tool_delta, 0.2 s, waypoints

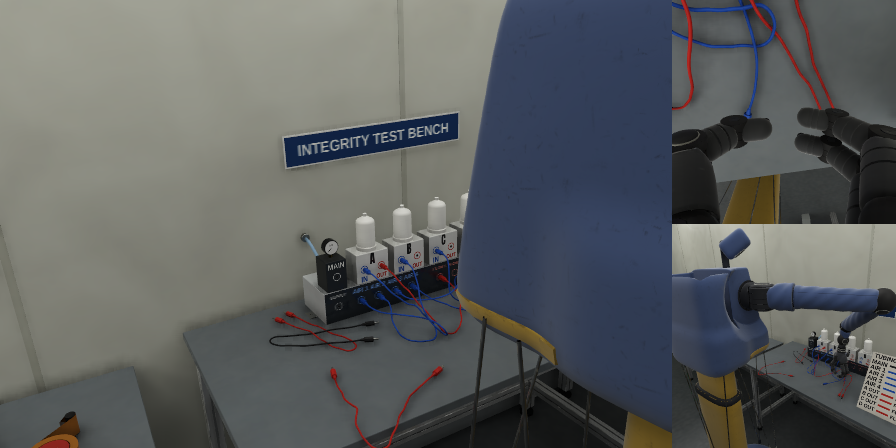R 462 698 1407, 2 99 -13, 98 1 18, 24, tips 0 -24 159, 15 23 160, -15 23 160. Base. Camera 799, -2 32 95, 100 6 0

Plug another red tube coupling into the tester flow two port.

R476548520495500462501t500500500i500500500m500500500 B500500500
